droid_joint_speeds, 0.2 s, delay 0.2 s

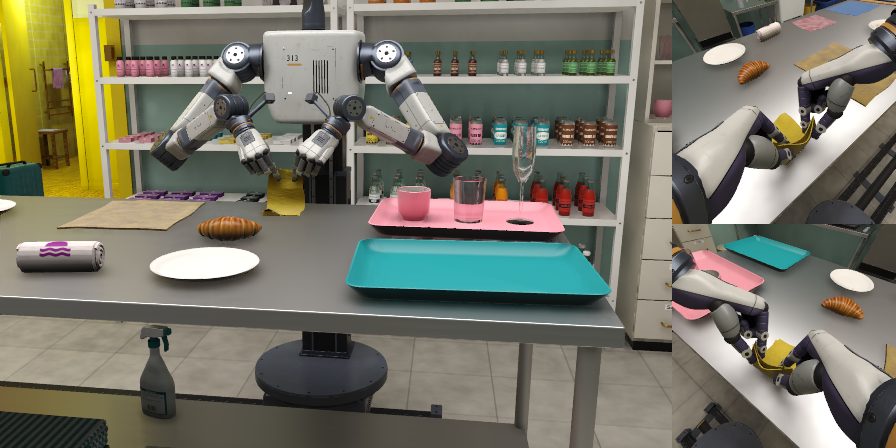R joints 26 34 -40 128 46 -77 53, 417 -32 984, -24 44 -87, 95 31 -11, 0, tips 15 36 126, 17 52 126, 7 45 63, -10 43 56, -22 42 51. L joints 27 34 -42 128 44 -77 54, 415 24 985, -23 -44 -87, -95 31 10, 0, tips 15 -38 126, 16 -53 126, 7 -45 63, -10 -43 56, -22 -42 51. Torso joints 771. Base. Camera 2134 417 1288, -96 -16 -24, -17 99 -1

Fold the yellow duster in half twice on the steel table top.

[0.17, -0.20, 0.03, -0.44, 0.19, -0.29, 0.28, 1.00, 0.000, 0.000, 0.000, 0.000, 0.000, 0.000, 0.000, 0.000, 0.000, 0.000, 0.000, 0.000, 0.000, 0.000, 0.000, 0.15, -0.19, 0.06, -0.44, 0.23, -0.27, 0.26, 1.00, 0.000, 0.000, 0.000, 0.000, 0.000, 0.000, 0.000, 0.000, 0.000, 0.000, 0.000, 0.000, 0.000, 0.000, 0.000, 0.000, 0.000, 0.000, 0.00]
